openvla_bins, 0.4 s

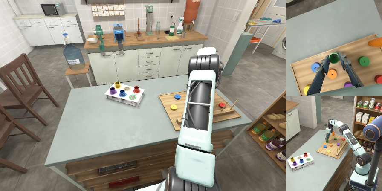R 358 -69 914, -3 57 82, 99 -10 11, 37. Base. Camera 642, 0 -74 -67

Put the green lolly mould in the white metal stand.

85 119 108 128 128 128 51 128 128 128
